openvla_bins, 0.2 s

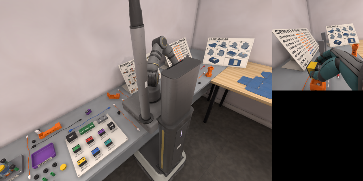R 394 -214 1240, -30 4 95, 82 -50 28, 19, tips 13 23 104, 19 55 105, 6 55 105. Base. Camera 785, -11 -78 -62

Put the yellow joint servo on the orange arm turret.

133 134 132 128 104 136 14 128 128 128 128 128 128 128 128 128 128 128 128
